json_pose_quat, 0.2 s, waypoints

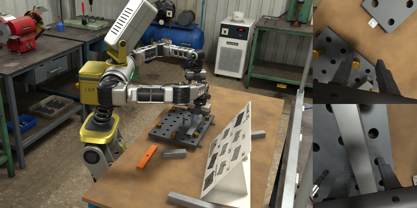R 450 65 52, 0 0 -100, 95 -31 0, 45. L 426 293 143, 0 0 -100, 98 22 0, 40. Base. Camera 344 -1489 915, -6 90 -44, 99 9 4
{"right": {"position": [0.450, 0.065, 0.052], "rotation": [0.001, -0.809, -0.587, 0.001], "gripper": 0.045}, "left": {"position": [0.426, 0.293, 0.143], "rotation": [0.001, 0.624, 0.781, -0.001], "gripper": 0.040}, "base": [0.000, 0.000, 0.000]}

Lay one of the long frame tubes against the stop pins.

{"right": {"position": [0.450, 0.064, 0.051], "rotation": [0.001, -0.810, -0.587, 0.002], "gripper": 0.042}, "left": {"position": [0.426, 0.292, 0.144]}}
